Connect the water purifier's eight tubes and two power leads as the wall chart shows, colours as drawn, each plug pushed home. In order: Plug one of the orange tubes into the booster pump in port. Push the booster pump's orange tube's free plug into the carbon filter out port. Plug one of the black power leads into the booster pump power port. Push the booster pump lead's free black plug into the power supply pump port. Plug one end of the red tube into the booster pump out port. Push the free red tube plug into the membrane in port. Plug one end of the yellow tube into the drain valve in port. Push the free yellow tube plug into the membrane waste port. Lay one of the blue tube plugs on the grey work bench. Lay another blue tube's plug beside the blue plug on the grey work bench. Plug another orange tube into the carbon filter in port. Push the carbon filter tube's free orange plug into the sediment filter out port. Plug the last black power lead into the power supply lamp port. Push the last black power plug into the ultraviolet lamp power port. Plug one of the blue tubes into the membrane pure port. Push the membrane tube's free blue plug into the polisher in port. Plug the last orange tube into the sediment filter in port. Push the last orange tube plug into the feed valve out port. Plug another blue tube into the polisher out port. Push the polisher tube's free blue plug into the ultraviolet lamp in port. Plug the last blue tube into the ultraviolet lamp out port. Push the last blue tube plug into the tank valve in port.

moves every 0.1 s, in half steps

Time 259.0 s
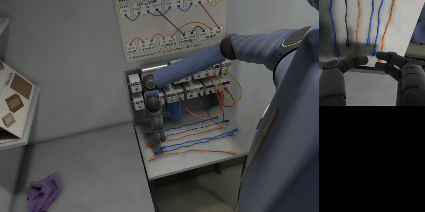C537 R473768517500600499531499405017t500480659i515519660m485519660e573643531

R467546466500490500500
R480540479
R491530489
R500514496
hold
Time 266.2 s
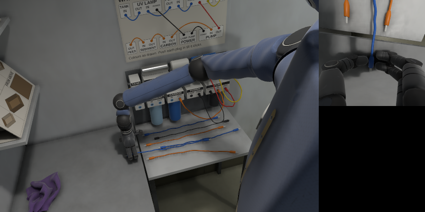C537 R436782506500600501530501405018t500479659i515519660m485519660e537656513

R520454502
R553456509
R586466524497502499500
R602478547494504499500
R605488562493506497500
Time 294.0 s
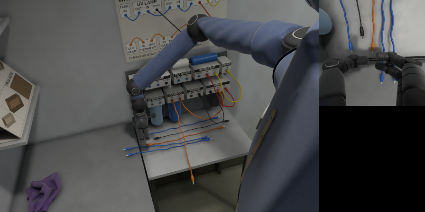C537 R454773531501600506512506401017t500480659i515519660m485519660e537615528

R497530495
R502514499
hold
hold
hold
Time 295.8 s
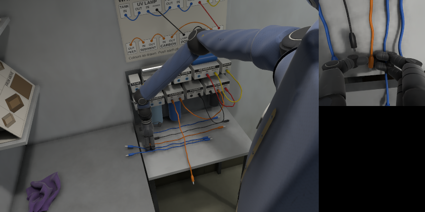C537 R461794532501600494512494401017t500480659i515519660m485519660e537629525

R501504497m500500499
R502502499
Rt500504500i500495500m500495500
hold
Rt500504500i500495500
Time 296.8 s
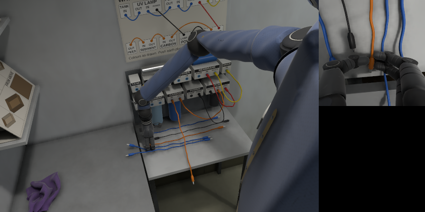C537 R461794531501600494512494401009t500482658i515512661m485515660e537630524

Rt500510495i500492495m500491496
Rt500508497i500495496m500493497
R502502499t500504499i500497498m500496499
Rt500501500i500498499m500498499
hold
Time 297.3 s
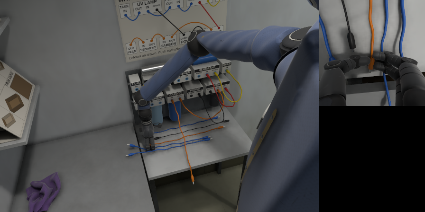C537 R461795531501600494512494401005t500485657i515511660m485514660e537630524

Rm500497499
hold
hold
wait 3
R502498499
hold
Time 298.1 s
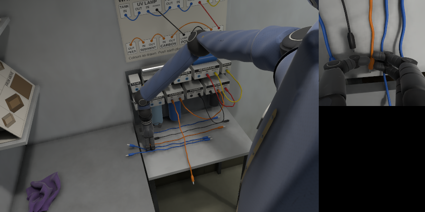C537 R461795531501600494512494401006t500484657i515511660m485514659e537630524

R502496499
R502494499
R501490497
R501486497
R501484497
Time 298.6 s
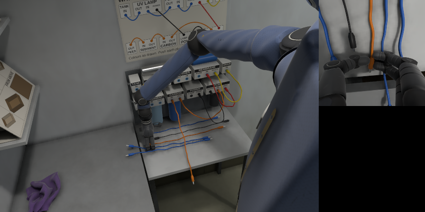C537 R461794531501600495512495401006t500484658i515511660m485514660e538629525

R501482497
R501486497
hold
hold
hold
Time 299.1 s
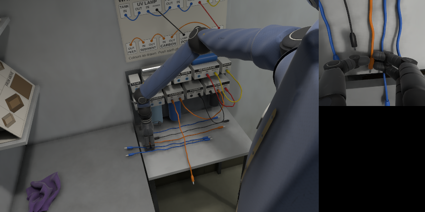C537 R461791531501600495512495401006t500484658i515511660m485514660e538628526

hold
hold
hold
hold
R501502497
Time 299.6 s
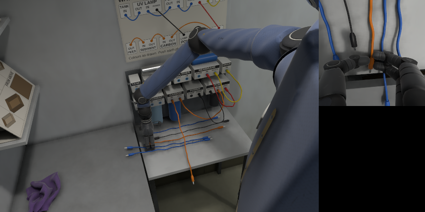C537 R461791531501600495512495401006t500484658i515511660m485514660e538628526

R501508497
R501508497
R499504498
hold
R501498497
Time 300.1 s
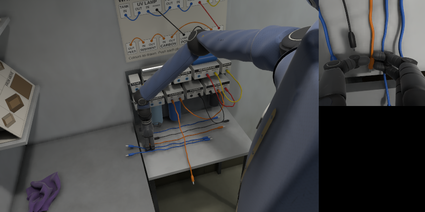C537 R460794531501600495512495401006t500484658i515511660m485514660e537630525

hold
hold
R502496499
hold
hold
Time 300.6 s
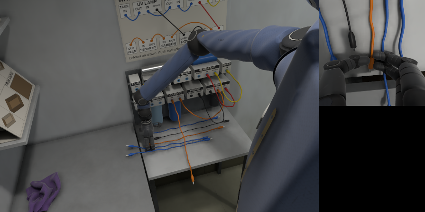C537 R461794531501600495512495401006t500484658i515511660m485514660e537630525

Rt500501499i500500499m500499499
Rt500498501i500504500m500503500
Rt500496501i500507500m500505500
Rt500496501i500507500m500505500
Ri500505500m500504500
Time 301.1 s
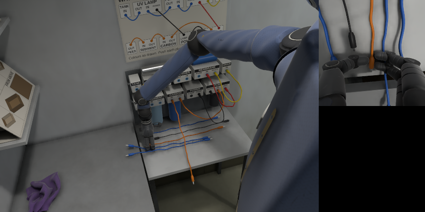C537 R461794532501600495512495401014t500481659i515517660m485517660e537630525

Ri500502500m500503501
hold
R501492497
R501474494m500501500
R505456485503498501500
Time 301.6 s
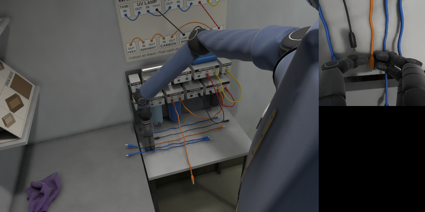C537 R461793531501600495512495401018t500479659i515519660m485520660e538628526

R514452451507486500500
R524460414513470499500m500499500e498468508
R528466393518458496500e478468499
R530470389522452493500t500498500i500502500m500501500e467476492
R539478396524448490500e474504488
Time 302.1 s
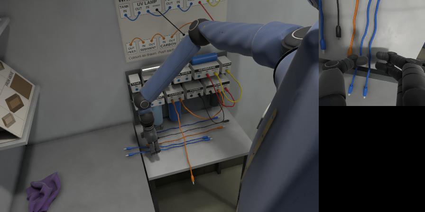C537 R466782513502600507536506407018t500479659i515519660m485520660e538619528

R546484403525448487500i500502500e471516483
R553496418524450485500e456518475
R555504426523448484500e459534472
R562512433523448481500
R568518439524450478500e423530449
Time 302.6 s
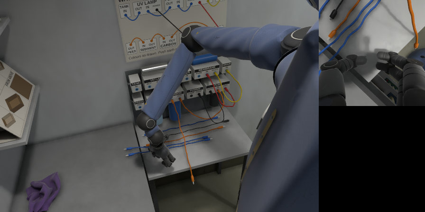C537 R479780490504595530577517438021t500477659i515521660m485521660e529625522

R571526444525452475500e411534437
R573530447524454474500e419550430
R580532448524454471500
R583530444525456468500
R581528438523462469500
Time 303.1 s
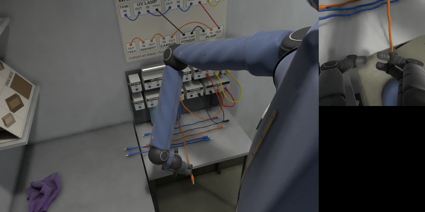C537 R502789475506584554599502486021t500477659i515521660m485521660e507638503

R575526432521468473500e430582388
R567524437517474478500e427562383
R553522448513482483500e432542391
R532522475507492489500e464528435
R517524501e497520480
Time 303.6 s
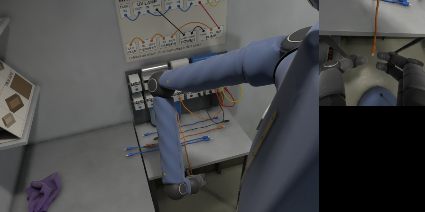C537 R517795462507576565599485507021t500477659i515521660m485521660e491652477

R510518508
hold
hold
hold
hold
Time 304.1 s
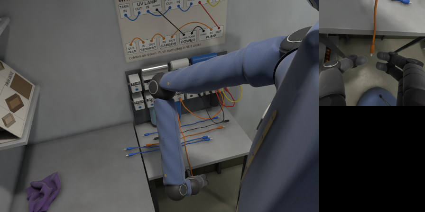C537 R518798463508576565598484507021t500477659i515521660m485521660e491654477

hold
hold
R501504521503502501500
R503512543503504501500
R506520551500504500500
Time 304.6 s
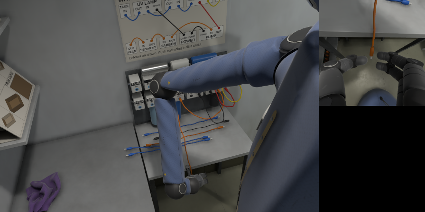C537 R518799468509575566599484505021t500477659i515521660m485521660e493654479

R505524549500504500500
R503522536
R504518521
R503510508
hold
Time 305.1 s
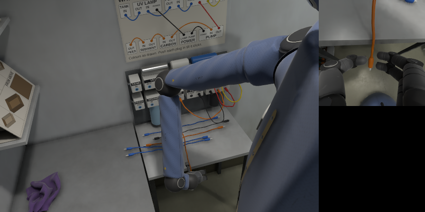C537 R519805477510575566599484503021t500477659i515521660m485521660e498655484

hold
Rt500505500i500496500m500495500
Rt500506500i500495500
Ri500495500m500495500
Rt500504500i500495500m500495500
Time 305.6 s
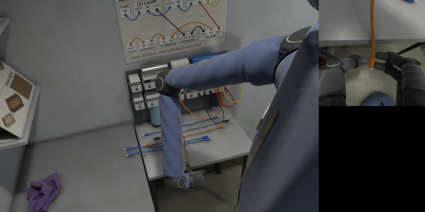C537 R519805477510575566599484503011t500483659i515517660m485516660e498654484

Rt500503500i500495500m500495500
Rt500503500i500495500m500495500
Rt500501500i500495500m500494500
Rt500499499i500494499m500500499
Ri500494499
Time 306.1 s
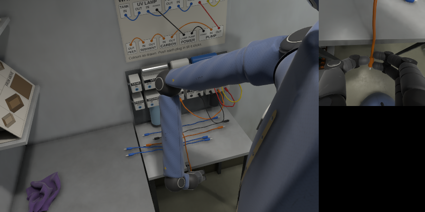C537 R519805477510575566599484503006t500483659i515511661m485513661e498654484

Ri500494499
Ri500494499
Ri500494500
Rt500504498i500497498m500497499
Rt500505498
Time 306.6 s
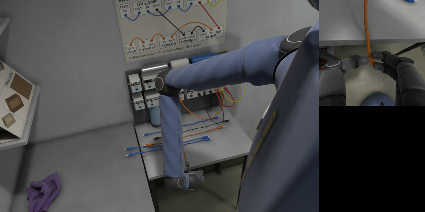C537 R519805477510575566599484503004t500483659i515506661m485513660e498654484

Ri500498497m500497499
Rt500505498m500497499
Rt500505498i500496498m500496499
R499498498t500506497i500496497m500496498
Ri500495497m500495498
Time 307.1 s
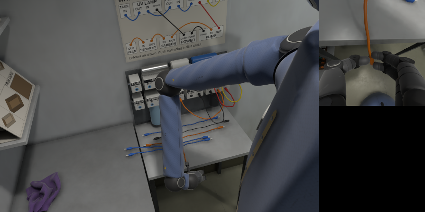C537 R519805477510575566599484503004t500484659i515507661m485513660e498654484

R501498497t500507497
Rt500507496i500494497m500494497
Rt500508496
Rm500493497
Rt500509495i500493496
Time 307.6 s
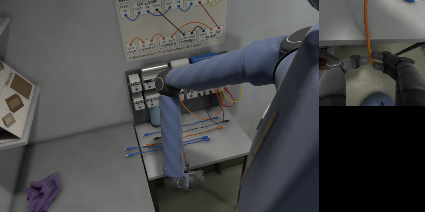C537 R519805477510575566599484503003t500484659i515507661m485513660e498654484

hold
hold
Rt500504497i500500498m500497498
Rt500497499i500509499m500505499
Rt500492501i500511499m500508500
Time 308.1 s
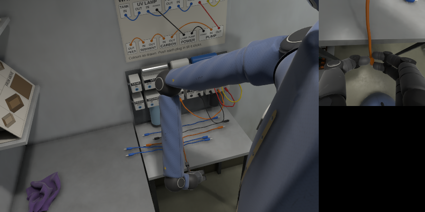C537 R519805477510575566599484503007t500483658i515511660m485514659e498654484

Ri500514500m500509500
Rt500495500i500509501
Rm500502500
Ri500501500
hold
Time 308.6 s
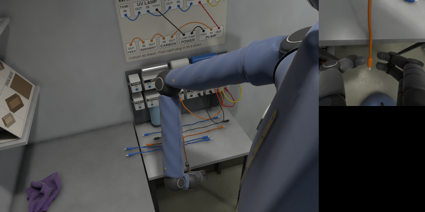C537 R519805477510575566599484503022t500477659i515522660m485522660e498654484

hold
R502498499503500501500
R502500499507502500500
R501500497512502500500e498528473
R500500496514500500500
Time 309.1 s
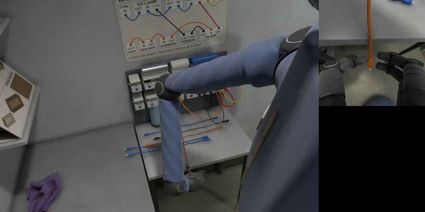C537 R519806477511571570599484501022t500477659i515522660m485521660e497658481

R501498497514500500500
hold
hold
R502498499501500502500
hold
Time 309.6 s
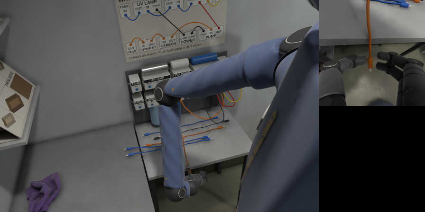C537 R519806477510568573599484500022t500477659i515522660m485521660e496661476

R501496497
hold
hold
R498498501
R498500504
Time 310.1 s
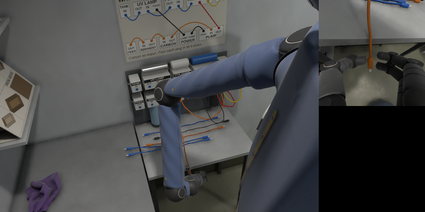C537 R519806477510567573599484500022t500477659i515522660m485521660e496661476

hold
hold
Rt500505500i500496500m500496500
R502496499i500495500m500495500
Rt500505500i500495500m500495500
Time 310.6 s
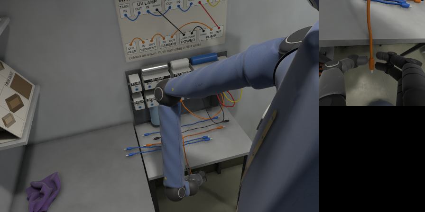C537 R519806477510567573599484500014t500481659i515518660m485518660e497661476

Rt500504500i500495500m500495500
Ri500495500m500495500
Rt500498500i500495500m500498500
R501498497i500495500m500501500
Ri500495500
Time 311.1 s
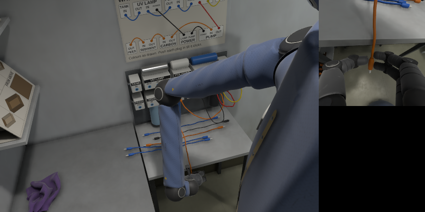C537 R519806477510567573599484500010t500480659i515512660m485515660e497661476

Ri500494500
Ri500494500
Ri500494500
Rt500502499i500499499m500499499
Rt500508497i500496497m500495498
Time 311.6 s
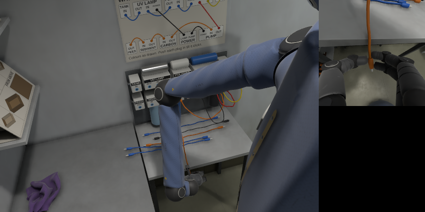C537 R519806477510567573599485500009t500480659i515507661m485516660e497661476

R502498499502500499500t500511495i500494495m500492496
Rt500509496m500493497
Rt500509496i500492496m500492497
Rt500510494i500491495m500491496
R499494498t500511494
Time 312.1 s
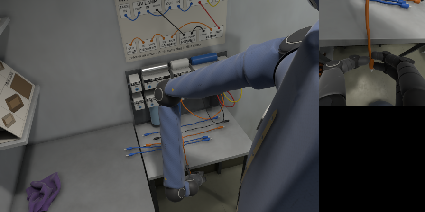C537 R519806478511567573599484500005t500483658i515506660m485514660e497662476

R497476495499504506500i500491495m500491496
R493456493496508509500t500511494i500490495m500490495
R491446496486512516500t500512494
R488446503474516523500t500513493i500489494m500489495e533404606
R486448508468520525500t500515492i500488493m500487494e542384617
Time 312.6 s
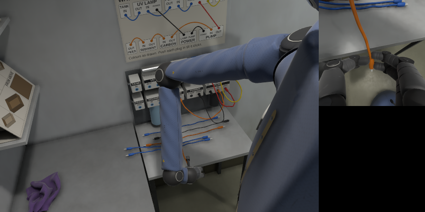C537 R516795478507577563600498491004t500484658i515506660m485514660e499648489

R488456507466520521500e560390616
R489460505465518519500e587398620
R488462507465520519500i500487492m500487493e610406620
R489464512465522519500e624412612
R487464513464522518500
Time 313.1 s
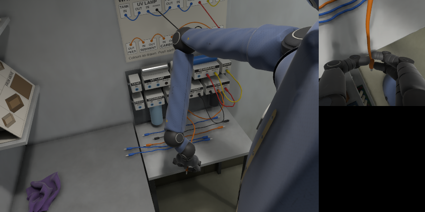C537 R513786480502593536595510470003t500485658i515506660m485514660e520623518

R483458518464528518500
R480452524465536519500
R474442537474550519500
R471434548484564517500
R469432557492576514500e613486533
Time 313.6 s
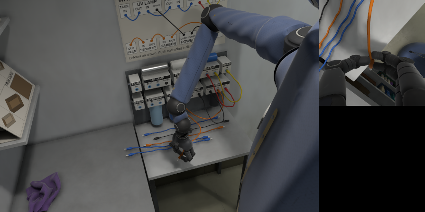C537 R507773488496599516574514434002t500485657i515506661m485513660e553607535

R469434564497582514500e622518525
R473436571497584514500e603510518
R474436572497584514500e568488512
R468436569497584511500e541478510
R464436572497584511500e529480505
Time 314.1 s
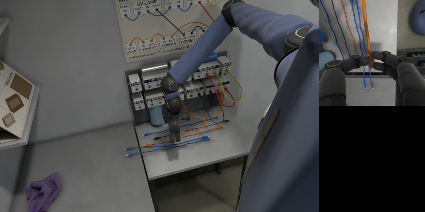C537 R497754509496599515495515401002t500486657i515506661m485513660e576606540

R466442573498582513500e526480505
R470446580498582513500e529482505
R475454584497582511500e521488503
R476460586497582511500e515494502
R474468587498582513500e510498501
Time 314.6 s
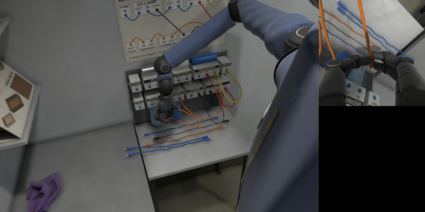C537 R490742532496599515425507434001t500486657i515506661m485513660e583601541

R475476589498580513500e503498501
R477484585499566510500
R481494575500544507500
R488502560500526504500
R491504543502514503500
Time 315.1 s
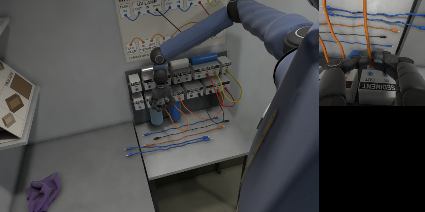C537 R484740553496599515403500475001t500486657i515506661m485513660e583602541

R494500525
R497498507
hold
hold
hold
hold
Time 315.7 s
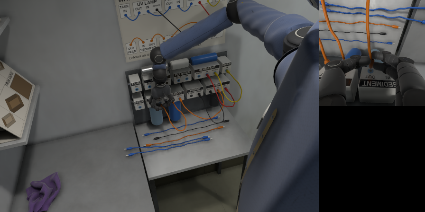C537 R484741556496599516403500476001t500486657i515507661m485513660e582602541

hold
hold
R502496499503502501500
R499498503506506501500
R498500504508506502500
R497500502
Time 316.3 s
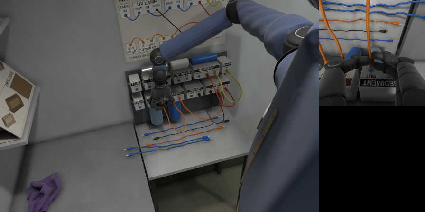C537 R483741557495598520402500480001t500486657i515507661m485513660e582603541

R499500503
R499500503
R500500504
R500500504
R500498504
